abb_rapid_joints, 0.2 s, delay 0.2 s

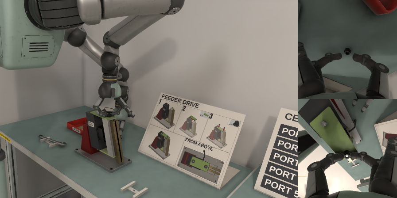R joints 102 19 -126 128 -58 -9 -144, 350 -95 206, 0 0 -100, 92 -39 0, 15, tips 0 -18 129, 23 98 133, 0 15 130, -23 95 136. L joints 74 5 -122 62 -53 1 7, 534 53 24, -2 -2 -100, 82 58 -2, 24, tips 0 22 129, 23 -102 129, 0 -20 131, -23 -102 129. Torso joints 863. Base. Camera -307 -938 598, 70 66 -28, 70 -71 6
T_ROB_R: MoveAbsJ [101.9,18.8,-125.5,127.9,-58.0,-9.5,-143.9], vmax, fine, tool0;
T_ROB_R: g_MoveTo 14.8;
T_ROB_R: Set_thumb [0.0,-17.6,128.8];
T_ROB_R: Set_index [23.0,98.1,133.1];
T_ROB_R: Set_middle [0.0,14.9,130.4];
T_ROB_R: Set_ring [-23.0,94.7,135.9];
T_ROB_L: MoveAbsJ [73.8,5.0,-122.2,62.1,-52.7,1.4,7.0], vmax, fine, tool0;
T_ROB_L: g_MoveTo 24.2;
T_ROB_L: Set_thumb [0.0,21.7,129.2];
T_ROB_L: Set_index [23.0,-102.4,129.2];
T_ROB_L: Set_middle [0.0,-20.2,130.5];
T_ROB_L: Set_ring [-23.0,-102.3,129.4];
Set_torso [863.3];
Set_base [0.0,0.0,0.0];

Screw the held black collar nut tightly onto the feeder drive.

T_ROB_R: MoveAbsJ [99.9,19.9,-123.3,127.7,-60.4,-9.9,-119.2], vmax, fine, tool0;
T_ROB_R: g_MoveTo 0.2;
T_ROB_R: Set_thumb [0.0,-11.4,125.8];
T_ROB_R: Set_index [23.0,90.1,138.3];
T_ROB_R: Set_middle [0.0,4.9,125.5];
T_ROB_R: Set_ring [-23.0,95.4,135.1];
T_ROB_L: MoveAbsJ [73.8,5.0,-122.2,62.2,-52.7,1.3,7.1], vmax, fine, tool0;
T_ROB_L: g_MoveTo 24.1;
T_ROB_L: Set_thumb [0.0,21.4,128.8];
T_ROB_L: Set_index [23.0,-102.4,129.5];
T_ROB_L: Set_middle [0.0,-19.8,130.6];
Set_base [-0.1,0.0,0.0];
